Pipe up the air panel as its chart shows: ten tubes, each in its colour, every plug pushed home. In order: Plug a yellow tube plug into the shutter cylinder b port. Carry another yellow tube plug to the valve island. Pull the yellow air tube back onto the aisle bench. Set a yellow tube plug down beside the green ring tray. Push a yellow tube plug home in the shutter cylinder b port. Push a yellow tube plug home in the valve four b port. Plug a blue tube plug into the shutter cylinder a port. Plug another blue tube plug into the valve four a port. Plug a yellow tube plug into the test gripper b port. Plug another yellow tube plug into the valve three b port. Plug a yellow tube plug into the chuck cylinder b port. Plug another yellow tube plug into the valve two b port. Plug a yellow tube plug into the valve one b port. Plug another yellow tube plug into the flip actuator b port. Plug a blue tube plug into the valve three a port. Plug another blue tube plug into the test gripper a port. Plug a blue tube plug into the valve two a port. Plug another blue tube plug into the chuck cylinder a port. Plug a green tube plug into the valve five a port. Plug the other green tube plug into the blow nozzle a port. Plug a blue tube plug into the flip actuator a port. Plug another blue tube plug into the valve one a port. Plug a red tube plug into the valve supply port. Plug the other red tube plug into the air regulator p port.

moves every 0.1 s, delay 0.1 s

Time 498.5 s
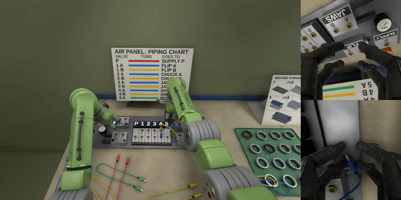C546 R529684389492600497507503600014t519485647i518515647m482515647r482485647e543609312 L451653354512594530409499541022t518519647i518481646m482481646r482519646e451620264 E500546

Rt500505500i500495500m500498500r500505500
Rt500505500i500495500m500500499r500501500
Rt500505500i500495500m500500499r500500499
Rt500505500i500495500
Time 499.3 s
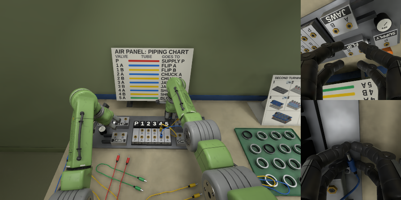C546 R529684389492600497507503600000t519494646i518507646m482514646r482488646e543609312 L451653354512594530409499541022t518519647i518481646m482481646r482519646e451620264 E500546

hold
hold
R498499499
R495499499
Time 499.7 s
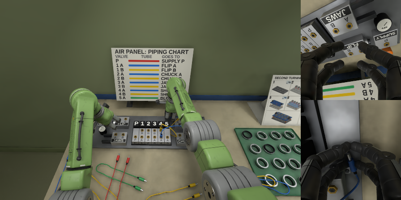C546 R529684389492600497507503600000t519494646i518507646m482514646r482489647e542609312 L451653354512594530409499541022t518519647i518481646m482481646r482519646e451620264 E500546

R492499498
R490499497
R490499497
R490499497
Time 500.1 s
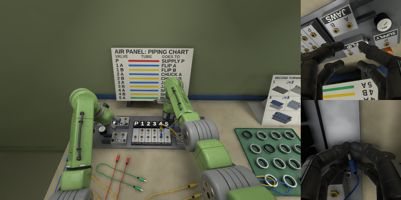C546 R526684388492600497507503600000t519494646i518507646m482514646r482489647e541609312 L451653354512594530409499541022t518519647i518481646m482481646r482519646e451620264 E500546

R490499498
R490499498
R490499498
R490499497
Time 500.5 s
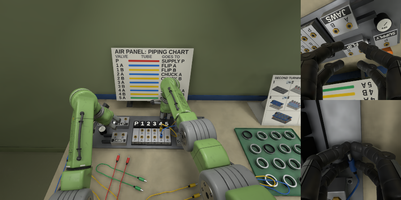C546 R521684388492600497507503600000t519494646i518507646m482514646r482489647e539608312 L451653354512594530409499541022t518519647i518481646m482481646r482519646e451620264 E500546

R489499497
R490499497
R494499498
hold
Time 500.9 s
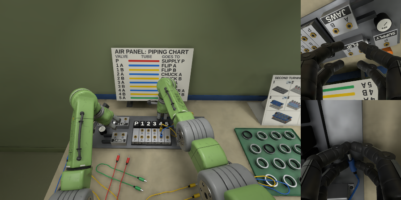C546 R517684388492600497507503600000t519494646i518507646m482514646r482489647e537607312 L451653354512594530409499541022t518519647i518481646m482481646r482519646e451620264 E500546

hold
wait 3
Rt500499499i500499499m500496499r500503498
Rt500493500i500506500m500501500r500497499
Rt500489501i500511501m500504500r500494500
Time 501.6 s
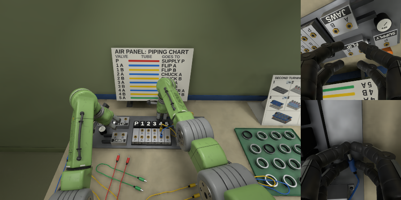C546 R517684388492600497507503600000t519493646i518507646m482514646r482488646e537607312 L451653354512594530409499541022t518519647i518481646m482481646r482519646e451620264 E500546

Rm500504500r500494500
Rr500494501
Rt500498500i500503500r500494501
hold
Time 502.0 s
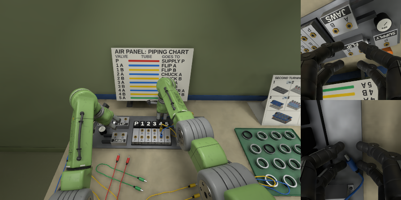C546 R517684388492600497507503600018t519483647i518517647m482518646r482484646e536607312 L451653354512594530409499541022t518519647i518481646m482481646r482519646e451620264 E500546

Rr500495501
hold
hold
Rr500496500
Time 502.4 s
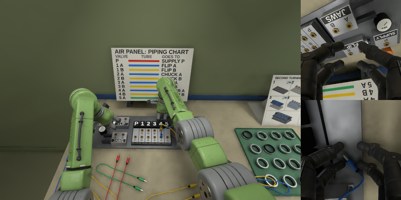C546 R517684388492600497507504600020t519482647i518518647m482518646r482482647e536607312 L451653354512594530409499541022t518519647i518481646m482481646r482519646e451620264 E500546

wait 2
R501501498501498499500
R502502499501496498500
R503502499501495498500
R504502499501495498500r500499500
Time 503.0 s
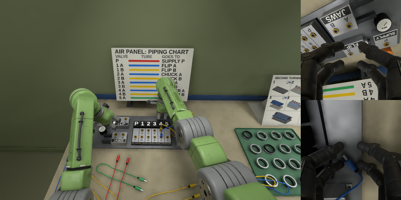C546 R517684388494600497504503600020t519482647i518518647m482518646r482480647e536606313 L451653354512594530409499541022t518519647i518481646m482481646r482519646e451620264 E500546

R503502499
Rr500500501
Rr500501500
hold
Rt500503500i500497500m500498500r500502500
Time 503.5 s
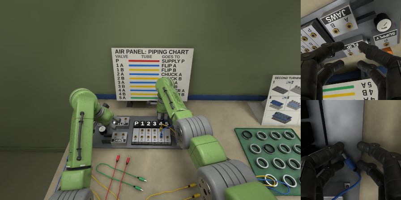C546 R518685389496600497500503600020t519482647i518518647m482518646r482480646e536606314 L451653354512594531409499541022t518519647i518481646m482481646r482519646e451620265 E500546

Rt500505500i500495500m500496500r500504500
Rt500505500i500495500
Rt500505500i500495500m500496500r500504500
Rt500505500i500495500m500496500r500504500
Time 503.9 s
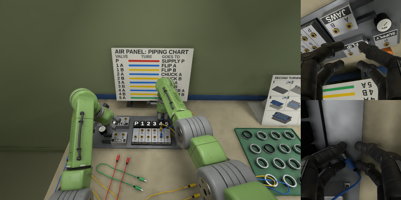C546 R518685389496600497500503600011t519487647i518514647m482514646r482482646e536606314 L451653354512594530409499541022t518519647i518481646m482481646r482519646e451620265 E500546

Rt500505500i500495500m500496500r500504500
Rt500505500i500495500m500499500r500504500
Rt500505500i500495500m500501500r500499500
Rt500501499i500498499m500497499r500502499
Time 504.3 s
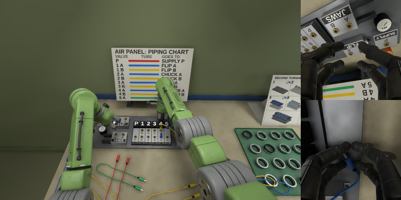C546 R518685389496600497500503600000t519493647i518508647m482513647r482484646e536606314 L451653354512594530409499541022t518519647i518481646m482481646r482519646e451620265 E500546

R501501498500500501500t500502498i500496497m500494498r500505498
R501501498500500503500
R502500498500500505500t500503499i500495498m500494499r500506499
R503500498500500508500
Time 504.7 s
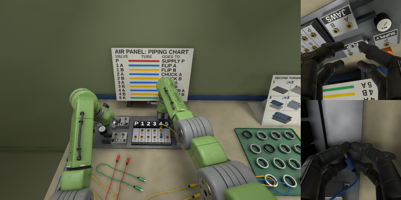C546 R518685389493600498500502600000t519494646i518507646m482511646r482485646e536607313 L451653354512594530409499541022t518519647i518481646m482481646r482519646e451620264 E500546

R503500498500500511500m500495499r500505499
R503500498500500513500t500503499
R503501498500500513500
R503501498500500512500
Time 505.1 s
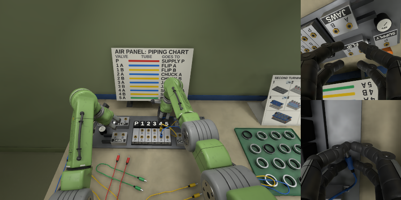C546 R518684389478598498500502600000t519494646i518507646m482510646r482486646e541609313 L451653354512594531409499541022t518519647i518481646m482481646r482519646e451620265 E500546

R503501498499500512500
R503501498499500513500
R503502498500500513500
R503502498500500512500
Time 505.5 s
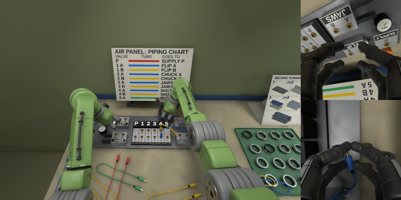C546 R519683389462592498499502600000t519494646i518507646m482510646r482486646e546610312 L451653354512594530409499541022t518519647i518481646m482481646r482519646e451620265 E500546

R502502498500500512500
R502502498500500513500
R502502498500500513500
R502502497499500512500
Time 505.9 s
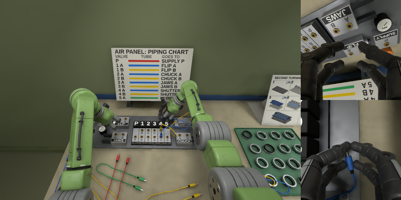C546 R519682390447585498499502600000t519494646i518507646m482510646r482486646e551610313 L451653355512594531409499541022t518519647i518481646m482481646r482519646e451620265 E500546

R501502497499500511500
R501502497500500509500
R501502497500500507500
hold
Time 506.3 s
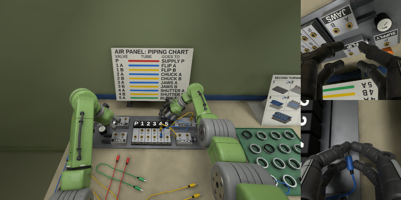C546 R519681389435576498499502600000t519494646i518507646m482510646r482486646e555609314 L451653354512594530409499541022t518519647i518481646m482481646r482519646e450620265 E500546

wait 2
Rt500502499i500497499m500497499r500503499
R498503497m500498499
R498504497t500501500i500498500r500502500
Rm500499500
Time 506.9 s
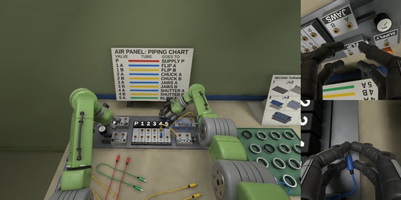C546 R520681390434575498499502600000t519494646i518507646m482510646r482486645e556609315 L451653355512594531409499541022t518519647i518481646m482481646r482519646e450620265 E500546

hold
Ri500498499r500501500
Rm500499500
hold
Rt500501499i500499499
Rt500499500i500501500m500501501r500501501
Rt500495500i500504500m500503501
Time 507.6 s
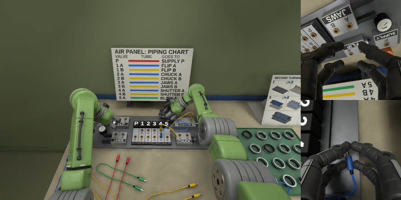C546 R520681390434575498499502600000t519493647i518507646m482510645r482486645e556609316 L451653355512594531409499541022t518519647i518481646m482481646r482519646e450620265 E500546

Rt500493500i500506500m500504501
hold
Rm500504501r500500501
hold
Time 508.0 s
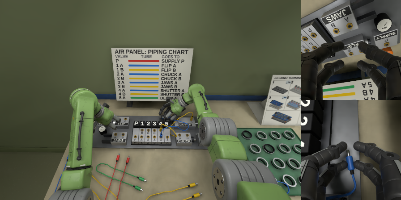C546 R520681390434575498499502600010t519487647i518513646m482512646r482486646e556609316 L451653355512594531409499541022t518519647i518481646m482481646r482519646e450620265 E500546

Rm500504502r500500502
R498503497
Rm500504502
Rr500499502
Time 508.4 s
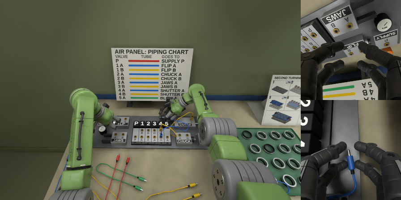C546 R520681390434575498499502600011t519486647i518514647m482513646r482487646e556609316 L451653355512594531409499541022t518519647i518481646m482481646r482519646e450620265 E500546

hold
hold
Rm500503501r500498501
Rt500505500i500495500m500496500r500500501
Rm500495500r500500501
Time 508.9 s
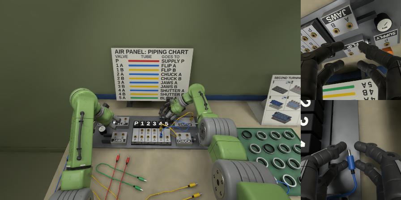C546 R519681390434575498499502600011t519486647i518513647m482514647r482487647e556609316 L451653355512594531409499541022t518519647i518481646m482481646r482519646e450620265 E500546

Rt500505500i500495500m500495500r500501500
Rt500505500i500495500m500501500r500501500
Rt500505500i500495500r500501500
Rt500502499i500496498m500494498r500506498
